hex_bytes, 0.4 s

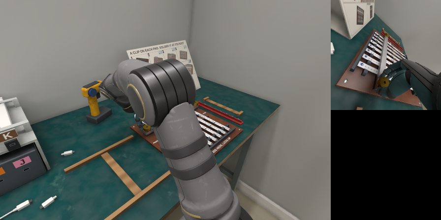R -63 415 553, -1 100 1, 94 0 35, 24, tips 11 20 104, 21 54 106, 4 58 105. Base. Camera 450, 1 52 85, 100 -2 0

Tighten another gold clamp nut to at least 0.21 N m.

8008008008008008006A181278C8007ED8B37FB800881801800800800
